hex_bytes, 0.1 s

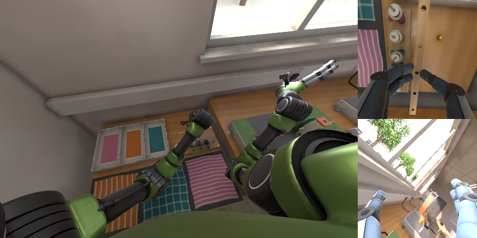R 550 304 461, 69 -36 62, 22 -72 -66, 126, tips 0 -75 146, 12 74 147, -12 74 147. L 90 656 371, 0 100 1, -20 -1 98, 11, tips 0 13 144, 12 -15 145, -12 -15 145. Base. Head -10 55. Camera 791, 0 82 57, 100 0 0

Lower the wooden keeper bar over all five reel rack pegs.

80080080080080080000080080080080080080080080080081D7698088087FD7EEFFF800800800800800800800800800800800800800800
